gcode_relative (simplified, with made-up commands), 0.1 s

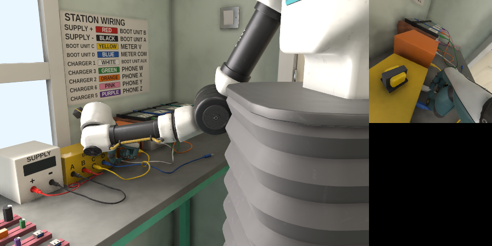R 401 -485 18, 12 -23 -96, -64 -76 10, 0, tips 16 40 105, 19 54 108, 7 44 68, -10 40 59, -21 40 54. Base. Camera 246 434 361, -5 -97 -23, -100 5 0

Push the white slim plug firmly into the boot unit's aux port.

G91 G1 X-0.4 Y0.4 Z3.7
M100 (little) 0.5 -0.2 1.0
